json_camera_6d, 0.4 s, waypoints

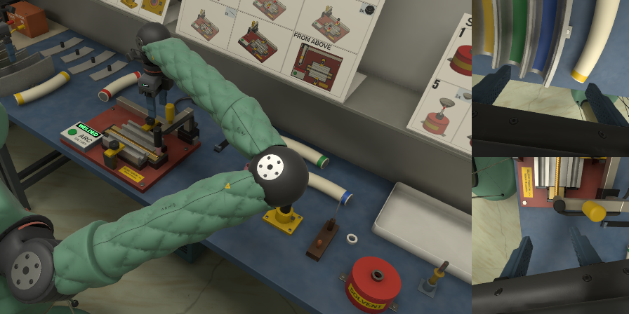R -223 -142 1183, -8 73 68, 33 -63 71, 56. L -853 -385 1521, -8 73 68, 79 46 -40, 110. Camera 992, 8 -73 -68
{"right": {"position": [-0.223, -0.142, 1.183], "rotation": [-0.941, -0.283, 0.186, 0.328, -0.626, 0.707], "gripper": 0.056}, "left": {"position": [-0.853, -0.385, 1.521], "rotation": [0.603, -0.504, 0.618, 0.793, 0.461, -0.398], "gripper": 0.110}}

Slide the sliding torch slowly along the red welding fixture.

{"right": {"position": [-0.233, -0.124, 1.157], "rotation": [-0.941, -0.283, 0.186, 0.328, -0.621, 0.712], "gripper": 0.056}, "left": {"position": [-0.854, -0.385, 1.522], "rotation": [0.603, -0.503, 0.619, 0.793, 0.462, -0.398], "gripper": 0.110}}
